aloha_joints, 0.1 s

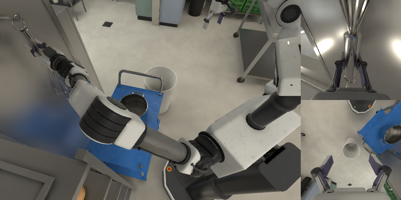R joints 157 0 71 0 -85 0, 564 -246 1470, 0 0 -100, 0 100 0, 96. L joints 153 35 85 3 41 -34, 729 596 1554, 88 44 19, -45 89 -1, 24. Torso joints 838. Camera 48 459 1937, 47 -28 -83, -51 -86 0
[2.678, 0.612, 1.480, 0.054, 0.708, -0.594, 0.25, 2.742, 0.001, 1.247, -0.001, -1.492, 0.000, 1.00, 0.838]

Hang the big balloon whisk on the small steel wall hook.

[2.663, 0.618, 1.480, 0.022, 0.732, -0.575, 0.00, 2.742, 0.002, 1.248, -0.001, -1.492, 0.000, 1.00, 0.838]
